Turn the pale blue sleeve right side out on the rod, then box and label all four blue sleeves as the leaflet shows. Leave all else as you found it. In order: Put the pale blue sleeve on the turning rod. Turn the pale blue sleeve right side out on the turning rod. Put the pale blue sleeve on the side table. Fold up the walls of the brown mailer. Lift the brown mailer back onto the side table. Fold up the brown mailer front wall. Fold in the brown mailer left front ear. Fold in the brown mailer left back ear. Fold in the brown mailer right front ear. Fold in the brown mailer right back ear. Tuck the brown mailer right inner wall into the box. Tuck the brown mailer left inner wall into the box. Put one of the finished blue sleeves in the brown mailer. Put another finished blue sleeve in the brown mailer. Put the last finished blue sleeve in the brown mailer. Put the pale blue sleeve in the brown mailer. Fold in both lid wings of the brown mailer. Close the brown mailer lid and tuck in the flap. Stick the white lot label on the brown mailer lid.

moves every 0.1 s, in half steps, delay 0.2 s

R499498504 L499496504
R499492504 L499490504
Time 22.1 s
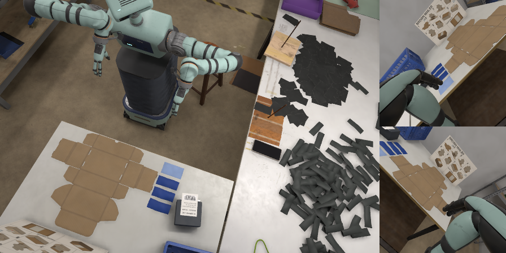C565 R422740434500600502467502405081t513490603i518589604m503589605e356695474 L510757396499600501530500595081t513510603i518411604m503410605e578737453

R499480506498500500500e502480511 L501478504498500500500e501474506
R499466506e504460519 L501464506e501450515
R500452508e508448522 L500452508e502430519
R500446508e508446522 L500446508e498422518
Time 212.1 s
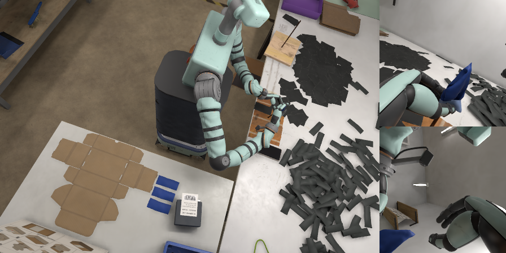C565 R646756401579512560481411542022t513522605i518557605m503557605e556752328 L651781411546540421413500450004t513471606i518454606m503454608e603791502

L497498503t500491497i500505498m501508497
L499506506t501486495i499508497m501509496
L497516505t501485495i499508497m501509496
L496520507t500486496e506498511
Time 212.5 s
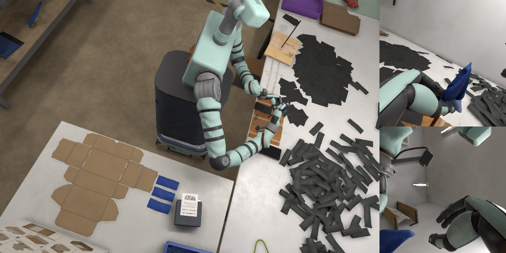C565 R646756401579512560481411542022t513522605i518557605m503557605e556752328 L652782411546540421413500450002t513470606i518457606m503455607e603791502

L498522508t499488497i499507498
L498524510i499507498
L498526510i499506498m501507497
L496526507
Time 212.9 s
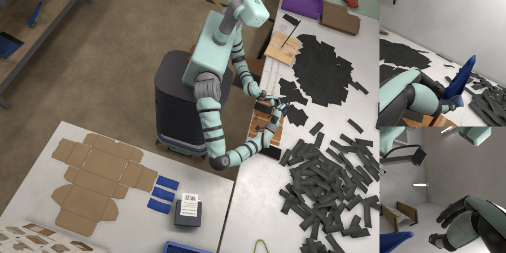C565 R646756401579512560481411542022t513522605i518557605m503557605e556752328 L651786411546540421413500450001t516469606i518456606m503456607e603791504

L496526507
L496526507
L496526507
L494524507t497490497
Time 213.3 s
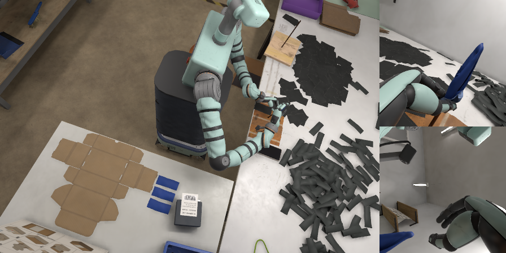C565 R646756401579512560481411542022t513522605i518557605m503557605e556752328 L651791412546540421414500450000t516468606i518456606m503459606e602792505

L494524509
Le504498509
hold
hold
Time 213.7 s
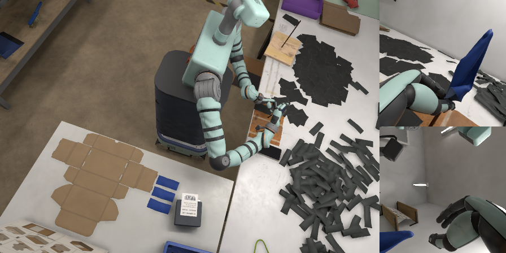C565 R646756401579512560481411542022t513522605i518557605m503557605e556752328 L651795412546540421413500450000t516467606i518457606m503459606e602792507

hold
L500496502
hold
L497498503
hold
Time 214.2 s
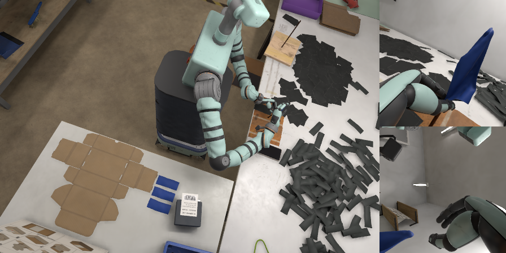C565 R646756401579512560481411542022t513522605i518557605m503557605e556752328 L651795412546540421413500450000t515467606i518457606m503459606e602792507

hold
L500496502
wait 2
L497498503
Lt499492497i499505498m500502498
Lt499501499i500495500m500493500
Lt499516500i501481501m500481501
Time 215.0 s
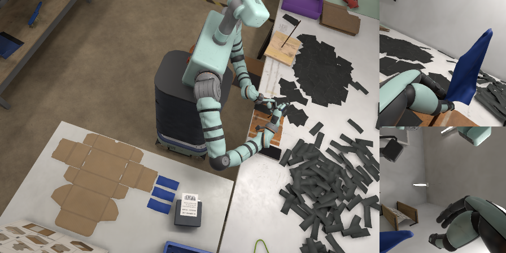C565 R646756401579512560481411542022t513522605i518557605m503557605e556752328 L651795412546540421414500450000t514467605i518457606m503460606e602792506

Lt499523500i500475500m499475502
Lt499521499m500478499
Lt500512499i499488498
hold
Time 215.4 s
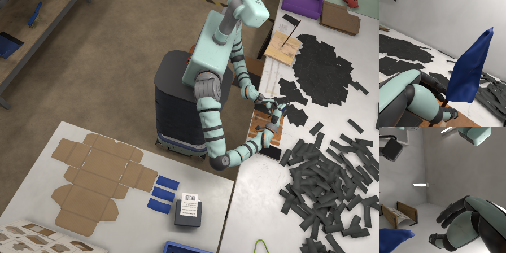C565 R646756401579512560481411542022t513522605i518557605m503557605e556752328 L651795412546540421413500450033t513484606i518438607m503439607e602792507

Lt500501500
hold
hold
L496494507
L487486522
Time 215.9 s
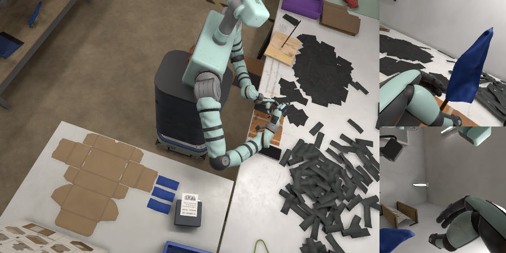C565 R646756401579512560481411542022t513522605i518557605m503557605e556752328 L651795412546540421413500450048t513491605i518430605m503430605e602792507

L478476536e474510525
L480470539e466512524
L484464529
L491452514
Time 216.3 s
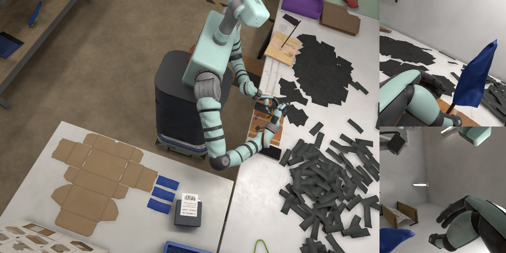C565 R646756401579512560481411542022t513522605i518557605m503557605e556752328 L647791418546540421413500450048t513491605i518430605m503430605e597794511

L498442502
L501438496e509498469
L501442494e511496470
L500466498
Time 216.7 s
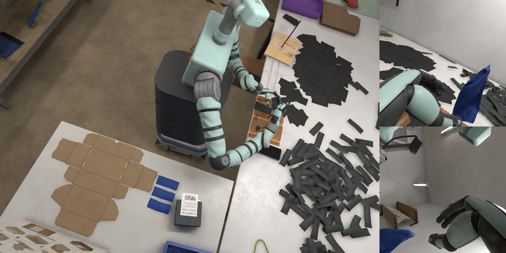C565 R646756401579512560481411542022t513522605i518557605m503557605e556752328 L647779420546540421413500450048t513491605i518430605m503430605e596794508

hold
hold
hold
L503502495t500497500i500503500m500503500
L508506490t500496500m500501500
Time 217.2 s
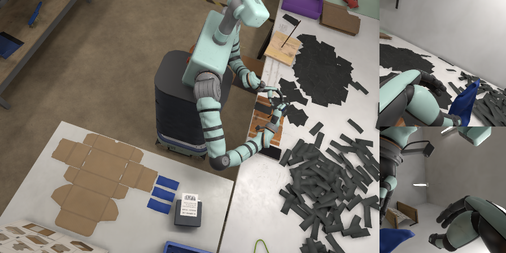C565 R646756401579512560481411542022t513522605i518557605m503557605e556752328 L647775419546540421413500450048t513491605i518430605m503430605e597794505

L511506488t500498500i500502500m500502500
L511506488t500496500i500505500m500505500
L511506488t500496500
L511506488t500496500i500505500m500505500
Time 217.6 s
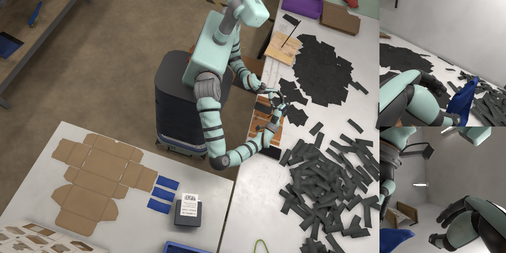C565 R646756401579512560481411542022t513522605i518557605m503557605e556752328 L649777416546540421414500450043t513488605i517433605m503432605e598793504

Lt500499500i500501500m500501500
Lt500495499i500504500m500502500
Lt500498500i500501500
L500498502t500495500i500505500m500505500
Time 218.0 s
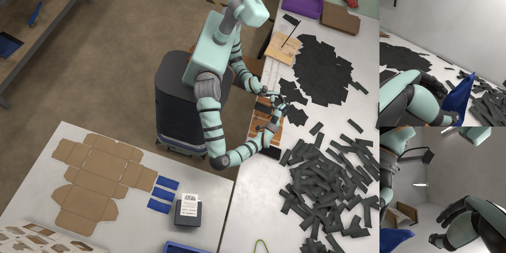C565 R646756401579512560481411542022t513522605i518557605m503557605e556752328 L651778414546540421413500450033t513484605i517438605m503437605e599793502

Li500505500m500505500
Lt499495500i500505500m500505500
Lt499495500i500505500m500505500
Lt500495500i500505500m500505500
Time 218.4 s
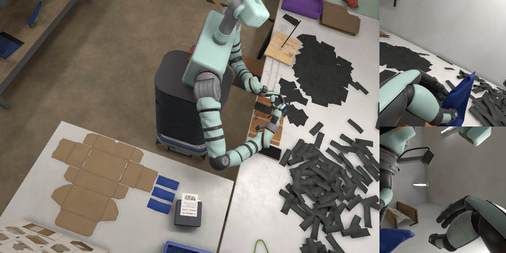C565 R646756401579512560481411542022t513522605i518557605m503557605e556752328 L651779414546540421413500450023t513479605i517444605m503443605e599793502

Lt500496500i500505500m500505500
Lt500495500i500505500m500505500
Lt500495500i500506500m500505500
Lt500495500i500506500m500505500
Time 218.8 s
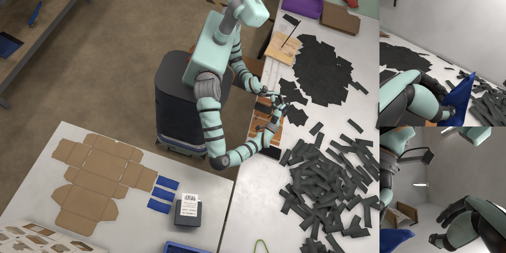C565 R646756401579512560481411542022t513522605i518557605m503557605e556752328 L651779414546540421413500450012t513474605i517450606m503449605e599793502

Lt500494500i500506500m500505500
Lt500493499i500506499m500505500
Lt500492499i500507498m500505500
Lt501497499m500506500
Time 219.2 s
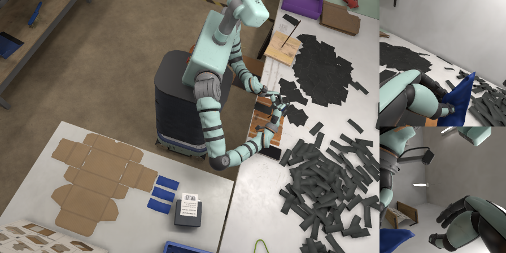C565 R646756401579512560481411542022t513522605i518557605m503557605e556752328 L651778414546540421413500450002t512471605i517456606m503455606e599793503

Lt501498499m500506500
Lt501492498i500503499m500501499
Lt502487496i499505498m500501498
Lt502484495i499507497m500502497
hold
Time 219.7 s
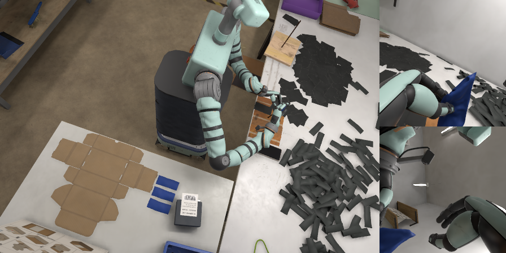C565 R646756401579512560481411542022t513522605i518557605m503557605e556752328 L651778414546540421413500450000t512469605i518458605m503459605e599793503

Lt502486496m501502499
L500492500t502488496i499506498
L498484500t502489497m501501499
L498478498t502490497i499505498e506496489
L498476500e508496490
